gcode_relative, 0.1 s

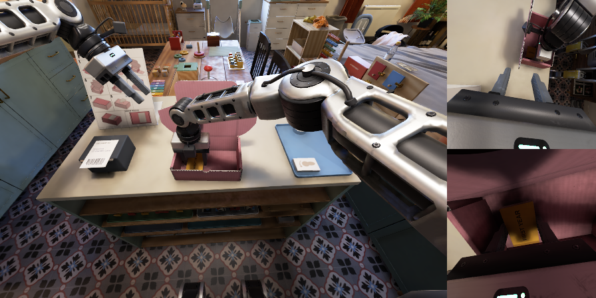R 465 86 20, 0 0 -100, -4 -100 0, 57. L 556 222 229, -9 -54 -84, -100 5 7, 45. Base. Camera 118 -2 478, 66 -2 -75, -3 -100 0

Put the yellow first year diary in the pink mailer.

T1 G91 G1 X0.0 Y0.0 Z0.0 A0.0 B0.0 C0.0 S47.6
T2 G91 G1 X0.0 Y0.0 Z0.0 A0.0 B0.0 C0.0 S45.0
